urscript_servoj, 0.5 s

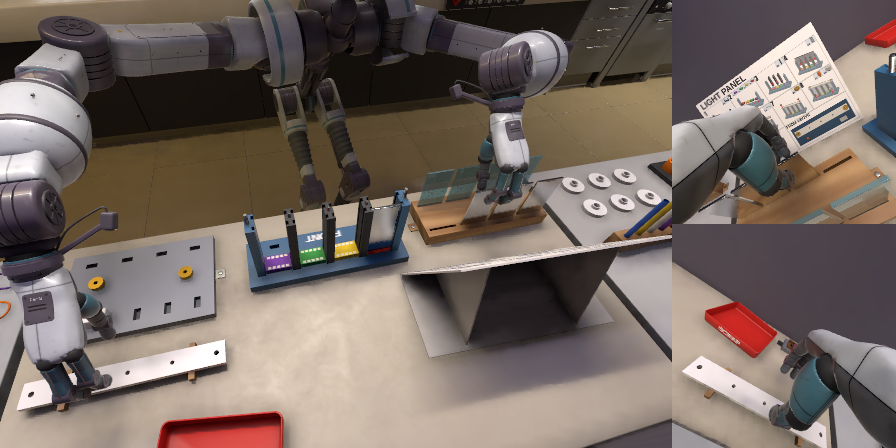R joints -11 111 41 71 101 -49 7, 821 -722 101, 3 0 -100, 98 -18 3, 59, tips 22 19 153, 30 98 155, 5 98 154. L joints 124 42 -72 111 62 -84 55, 783 86 130, 4 -1 -100, -98 17 -4, 23, tips 21 -36 154, 29 -80 155, 6 -80 155. Torso joints 281. Camera 1136 -459 669, -57 27 -78, 41 91 2
servoj([-0.1986, 1.9372, 0.7224, 1.2344, 1.7698, -0.8515, 0.1293]) # right
rq_move(129) # right
set_thumb([0.022, 0.019, 0.153]) # right
set_index([0.030, 0.098, 0.155]) # right
set_middle([0.005, 0.098, 0.154]) # right
servoj([2.1660, 0.7395, -1.2504, 1.9288, 1.0756, -1.4703, 0.9654]) # left
rq_move(205) # left
set_thumb([0.021, -0.036, 0.154]) # left
set_index([0.029, -0.080, 0.155]) # left
set_middle([0.006, -0.080, 0.155]) # left
set_torso([0.281])

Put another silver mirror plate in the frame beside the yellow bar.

rq_move(128) # right
set_thumb([0.022, 0.018, 0.153]) # right
servoj([2.1659, 0.7386, -1.2507, 1.9277, 1.0754, -1.4703, 0.9653]) # left
rq_move(221) # left
set_thumb([0.021, -0.041, 0.154]) # left
set_index([0.029, -0.075, 0.155]) # left
set_middle([0.006, -0.077, 0.155]) # left
